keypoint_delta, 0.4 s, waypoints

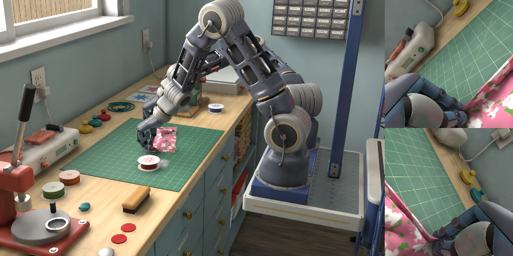R -149 629 1620, -1 100 0, -100 -1 -3, 0, tips 12 30 105, 21 38 104, 6 40 105, -8 36 47. L -146 630 1420, 0 100 -1, 100 0 3, 0, tips 15 -30 105, 20 -40 105, 5 -38 104, -8 -36 47. Camera 1533, 1 37 93, 100 -1 0

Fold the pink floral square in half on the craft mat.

R507483500499499500499499500t503526489i494491496m498490494r500500500 L505481499500500501500500501t501475490i497511495m499507496r500500500
